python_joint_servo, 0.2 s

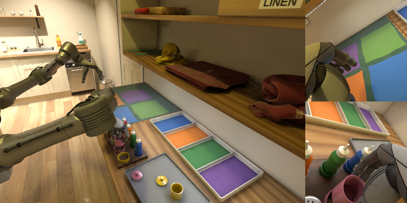R joints 103 52 -95 103 -103 95 -55, 594 -177 104, 0 0 -100, 57 -82 0, 44, tips 13 19 134, 26 79 135, 6 78 135, -11 47 60. L joints 74 62 -34 117 71 -104 61, 637 245 302, 0 0 -100, -100 0 0, 104, tips 9 10 133, 25 -112 135, 7 -113 135, -11 -113 131. Torso joints 581. Base. Camera 280 -839 699, 56 69 -46, 78 -62 2
right.servo_j([1.800, 0.908, -1.654, 1.797, -1.800, 1.667, -0.963])
right.gripper.move(0.044)
right.move_thumb(0.013, 0.019, 0.134)
right.move_index(0.026, 0.079, 0.135)
right.move_middle(0.006, 0.078, 0.135)
right.move_ring(-0.011, 0.047, 0.060)
left.servo_j([1.296, 1.082, -0.597, 2.033, 1.232, -1.806, 1.060])
left.gripper.move(0.104)
left.move_thumb(0.009, 0.010, 0.133)
left.move_index(0.025, -0.112, 0.135)
left.move_middle(0.007, -0.113, 0.135)
left.move_ring(-0.011, -0.113, 0.131)
torso.move(0.581)
base.move(0.000, 0.000, 0.000)

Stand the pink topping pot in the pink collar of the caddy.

right.servo_j([1.784, 0.900, -1.658, 1.802, -1.817, 1.655, -0.945])
right.gripper.move(0.029)
right.move_thumb(0.012, 0.044, 0.128)
right.move_index(0.024, 0.066, 0.132)
right.move_middle(0.006, 0.066, 0.132)
right.move_ring(-0.011, 0.046, 0.061)
left.servo_j([1.294, 1.083, -0.596, 2.034, 1.232, -1.806, 1.060])
